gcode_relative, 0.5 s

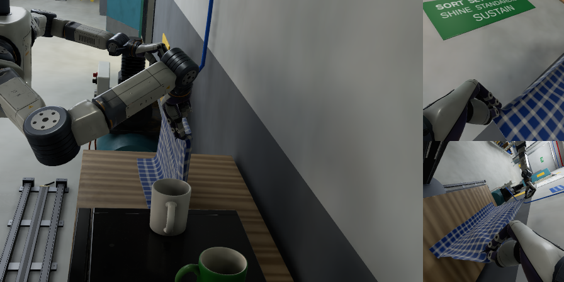R 544 -290 360, 36 0 -93, -22 97 -9, 0, tips 14 36 126, 24 47 125, 7 52 126, -10 43 56, -22 42 51. L 576 300 370, 67 -38 -64, -55 33 -76, 0, tips 16 -39 125, 25 -50 126, 4 -46 125, -10 -43 56, -22 -42 51. Base. Camera 337 -1546 860, 21 90 -38, 98 -18 12

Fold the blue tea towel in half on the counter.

T1 G91 G1 X69.2 Y-0.1 Z-88.9 A0.8 B-1.6 C-1.9 S0.0
T2 G91 G1 X69.8 Y0.8 Z-85.4 A-4.0 B-6.9 C0.0 S0.0
